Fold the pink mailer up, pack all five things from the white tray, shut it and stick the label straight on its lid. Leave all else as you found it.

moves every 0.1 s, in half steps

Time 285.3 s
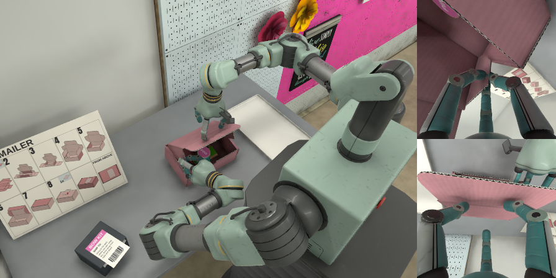C550 R505724453494600506403496478071t500456646i539521647m463521646e570665482 L483751435432529567490587452000t500505646i510496645m496496645e475719347

R487470515513500510500 Lt500485491i482508489m516511488
R487470515514500512500i502501500
R491462511513500510500
R500452508507500513500t500504500i497499499m504498500e513486507
R525450520486508520500t500505500i495498499
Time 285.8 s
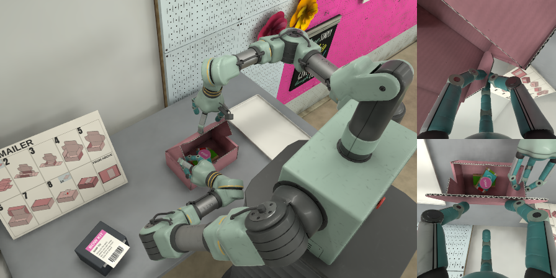C550 R502719456488598513403491477073t500456646i541523648m463521646e571661483 L483751435432530567491587452000t500505646i511496645m495496646e475719347

R553454535459516529500i495498499m504498500
R576462552437524536500t500503500i495498499
R587466563426528541500t500505500i492496500m504497500 Lt500484490i480509487m518512486
R588480565420528544500i491495500m504497500 Lt500485491i481508488m517511487
R581494561420530544500t500505500i496498500m504498500
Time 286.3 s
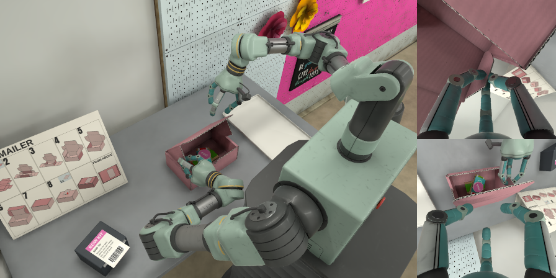C550 R514711464465591480407464500055t500465646i531518647m469518647e602670491 L483751435432530567491587452000t500505646i511496645m495496645e475719347

R571512553420528544500t500504500i496498500m504498500
R562526549422528540500t500505499i494496498m507496498
R552534545427526537500t500502500i498499500m502499500
R542534540436522532500t500506499i493496498m507496498
R528526529457516522500t500499501i502501501m499501501
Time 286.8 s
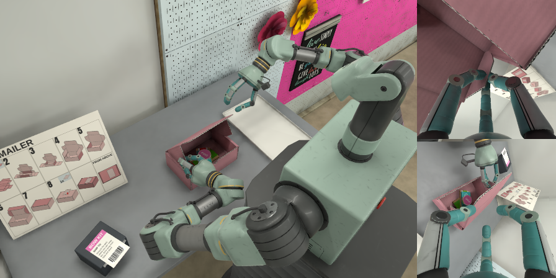C550 R525714472440562450420452536044t500470646i525515646m474515646e630684486 L483751435432530567491587452000t500505646i511496645m495495646e475719347

R515514516476508512500i502501501
Rt500497501
hold
hold
hold
